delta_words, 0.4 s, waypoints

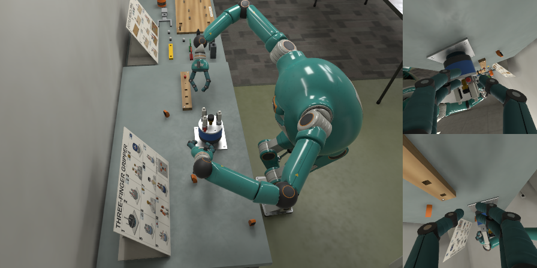R -5 1054 1191, -1 70 -71, 98 -14 -15, 21, tips 0 -20 146, 12 18 147, -12 18 147. L 1 1026 801, -3 52 85, -92 -36 18, 32, tips 0 25 145, 12 -24 147, -12 -24 147. Base. Camera 1153, 0 77 64, 100 0 0

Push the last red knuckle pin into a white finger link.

R left 47 down 11 away 83 tipaway 21 cw 5 tipright 2 open 1t500501500i500500500m500499500 L left 6 down 3 near 25 tipnear 17 cw 16 tipleft 18 close 1t500500500i500500500m500500500
